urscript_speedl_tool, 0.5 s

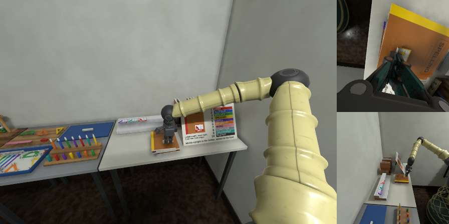R 0 528 591, -2 99 17, -14 -17 98, 0. Base. Head -29 28. Camera 607, 0 47 88, 100 0 0

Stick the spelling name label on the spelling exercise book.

speedl(in_tool([0.000, -0.008, 0.036, 0.36, 0.00, 0.00]), a=5)
rq_move(255)
set_base([0.000, 0.000, 0.000])
set_head([0.00, 0.00])
